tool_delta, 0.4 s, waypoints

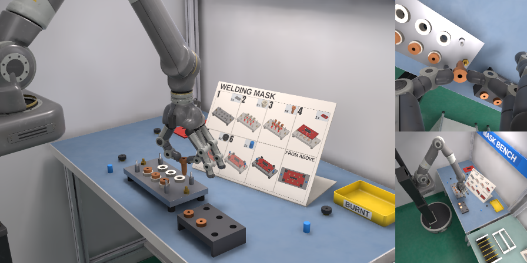R -54 556 1229, 0 100 0, 89 0 -46, 19, tips 0 -24 157, 30 98 175, 0 18 159, -30 94 176. Base. Camera 685, -1 36 93, 100 3 0

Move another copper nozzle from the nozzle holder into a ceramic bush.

R554426510501500524486t500515492i500500500m500473483r500500500 B500500500
